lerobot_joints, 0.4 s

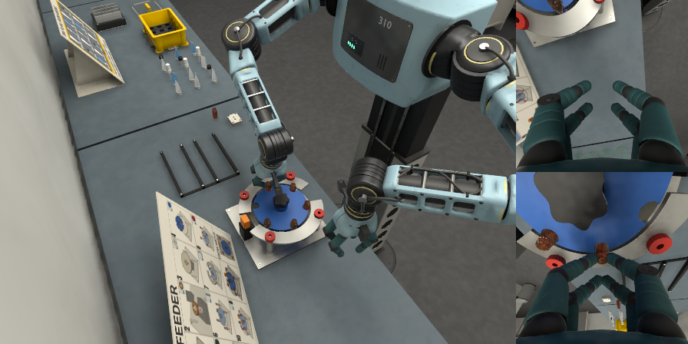R joints 71 6 -104 83 -106 92 -83, 377 -31 957, -9 -33 -94, 96 -27 0, 8, tips 18 -12 131, 19 13 131, -19 6 130, -19 -6 130. L joints 65 77 -86 128 72 -77 35, 352 281 1031, 0 0 -100, -95 31 0, 28, tips 19 22 131, 19 -22 132, -19 -22 131, -19 22 131. Torso joints 876. Base. Camera 718 538 1753, -31 -57 -76, -87 50 -2
{"right_j1.pos": 70.5, "right_j2.pos": 6.4, "right_j3.pos": -104.1, "right_j4.pos": 82.9, "right_j5.pos": -105.6, "right_j6.pos": 92.1, "right_j7.pos": -82.9, "right_grip.pos": 8, "right_thumb_x.pos": 18.4, "right_thumb_y.pos": -11.9, "right_thumb_z.pos": 130.7, "right_index_x.pos": 18.6, "right_index_y.pos": 12.7, "right_index_z.pos": 131.2, "right_middle_x.pos": -18.6, "right_middle_y.pos": 6.3, "right_middle_z.pos": 130.3, "right_ring_x.pos": -18.6, "right_ring_y.pos": -5.9, "right_ring_z.pos": 130.5, "left_j1.pos": 64.6, "left_j2.pos": 77.4, "left_j3.pos": -86.3, "left_j4.pos": 128.3, "left_j5.pos": 72.4, "left_j6.pos": -77.2, "left_j7.pos": 34.7, "left_grip.pos": 25, "left_thumb_x.pos": 18.9, "left_thumb_y.pos": 22.1, "left_thumb_z.pos": 131.1, "left_index_x.pos": 18.6, "left_index_y.pos": -22.2, "left_index_z.pos": 131.7, "left_middle_x.pos": -18.6, "left_middle_y.pos": -21.7, "left_middle_z.pos": 131.5, "left_ring_x.pos": -18.6, "left_ring_y.pos": 21.7, "left_ring_z.pos": 131.4, "t1.pos": 876.4, "forward.pos": 0.0, "left.pos": 0.0, "turn_left.pos": 0.0}

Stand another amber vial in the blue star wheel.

{"right_j1.pos": 70.0, "right_j2.pos": 6.2, "right_j3.pos": -104.4, "right_j4.pos": 82.2, "right_j5.pos": -106.0, "right_j6.pos": 91.5, "right_j7.pos": -83.1, "right_grip.pos": 0, "right_thumb_x.pos": 18.3, "right_thumb_y.pos": -7.5, "right_thumb_z.pos": 129.0, "right_index_x.pos": 18.6, "right_index_y.pos": 4.5, "right_index_z.pos": 127.8, "right_middle_x.pos": -18.6, "right_middle_y.pos": 0.2, "right_middle_z.pos": 127.4, "right_ring_x.pos": -18.6, "right_ring_y.pos": -0.1, "right_ring_z.pos": 127.5, "left_j1.pos": 64.6, "left_j2.pos": 77.4, "left_j3.pos": -86.3, "left_j4.pos": 128.3, "left_j5.pos": 72.4, "left_j6.pos": -77.2, "left_j7.pos": 34.7, "left_grip.pos": 25, "left_thumb_x.pos": 18.9, "left_thumb_y.pos": 21.9, "left_thumb_z.pos": 131.1, "left_index_x.pos": 18.6, "left_index_y.pos": -23.1, "left_index_z.pos": 131.6, "left_middle_x.pos": -18.6, "left_middle_y.pos": -21.4, "left_middle_z.pos": 131.4, "left_ring_x.pos": -18.6, "left_ring_y.pos": 21.2, "left_ring_z.pos": 131.4, "t1.pos": 876.4, "forward.pos": 0.1, "left.pos": 0.1, "turn_left.pos": 0.0}
